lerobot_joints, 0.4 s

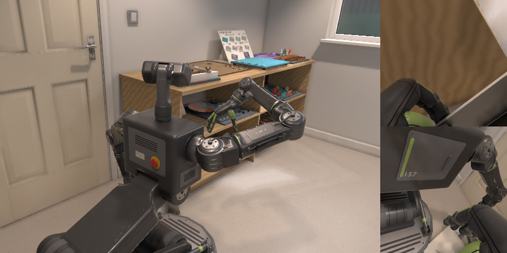R joints 108 36 -83 102 145 -92 -55, 311 -82 759, -11 -10 -99, -67 74 0, 96, tips 16 -12 123, 21 104 125, 4 106 126, -13 107 122, -28 103 103. L joints 33 56 -115 69 -47 -47 161, 342 463 168, 24 7 -97, -93 -27 -25, 0, tips 15 -45 123, 21 -57 125, 7 -57 124, -10 -43 56, -22 -42 51. Torso joints 26. Base. Camera -729 -736 1254, 72 58 -37, 64 -77 3
{"right_j1.pos": 108.3, "right_j2.pos": 35.8, "right_j3.pos": -82.6, "right_j4.pos": 101.6, "right_j5.pos": 144.7, "right_j6.pos": -91.6, "right_j7.pos": -55.1, "right_grip.pos": 100, "right_thumb_x.pos": 15.5, "right_thumb_y.pos": -12.1, "right_thumb_z.pos": 122.6, "right_index_x.pos": 20.9, "right_index_y.pos": 103.8, "right_index_z.pos": 124.8, "right_middle_x.pos": 4.0, "right_middle_y.pos": 105.8, "right_middle_z.pos": 125.6, "right_ring_x.pos": -12.9, "right_ring_y.pos": 106.6, "right_ring_z.pos": 122.0, "right_little_x.pos": -27.6, "right_little_y.pos": 103.2, "right_little_z.pos": 102.9, "left_j1.pos": 33.2, "left_j2.pos": 55.6, "left_j3.pos": -114.6, "left_j4.pos": 69.2, "left_j5.pos": -46.8, "left_j6.pos": -46.6, "left_j7.pos": 161.3, "left_grip.pos": 0, "left_thumb_x.pos": 15.2, "left_thumb_y.pos": -44.6, "left_thumb_z.pos": 122.6, "left_index_x.pos": 21.2, "left_index_y.pos": -57.0, "left_index_z.pos": 125.2, "left_middle_x.pos": 6.6, "left_middle_y.pos": -56.5, "left_middle_z.pos": 123.8, "left_ring_x.pos": -10.0, "left_ring_y.pos": -43.0, "left_ring_z.pos": 55.7, "left_little_x.pos": -21.8, "left_little_y.pos": -41.7, "left_little_z.pos": 51.0, "t1.pos": 26.5, "forward.pos": 0.0, "left.pos": 0.0, "turn_left.pos": 0.0}

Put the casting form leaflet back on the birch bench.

{"right_j1.pos": 108.2, "right_j2.pos": 35.9, "right_j3.pos": -82.6, "right_j4.pos": 101.6, "right_j5.pos": 144.7, "right_j6.pos": -91.6, "right_j7.pos": -55.1, "right_grip.pos": 100, "right_thumb_x.pos": 15.6, "right_thumb_y.pos": -12.2, "right_thumb_z.pos": 122.6, "right_index_x.pos": 20.9, "right_index_y.pos": 105.5, "right_index_z.pos": 123.9, "right_middle_x.pos": 4.0, "right_middle_y.pos": 106.0, "right_middle_z.pos": 125.6, "right_ring_x.pos": -12.9, "right_ring_y.pos": 106.8, "right_ring_z.pos": 122.0, "right_little_x.pos": -28.6, "right_little_y.pos": 104.8, "right_little_z.pos": 101.8, "left_j1.pos": 34.9, "left_j2.pos": 58.0, "left_j3.pos": -114.9, "left_j4.pos": 72.9, "left_j5.pos": -44.6, "left_j6.pos": -44.0, "left_j7.pos": 158.3, "left_grip.pos": 0, "left_thumb_x.pos": 21.0, "left_thumb_y.pos": -80.6, "left_thumb_z.pos": 99.1, "left_index_x.pos": 19.6, "left_index_y.pos": -35.8, "left_index_z.pos": 115.2, "left_middle_x.pos": 5.2, "left_middle_y.pos": -41.9, "left_middle_z.pos": 116.5, "left_ring_x.pos": -10.4, "left_ring_y.pos": -42.5, "left_ring_z.pos": 55.8, "left_little_x.pos": -21.4, "left_little_y.pos": -41.7, "left_little_z.pos": 51.0, "t1.pos": 26.6, "forward.pos": 0.0, "left.pos": 0.1, "turn_left.pos": 0.0}
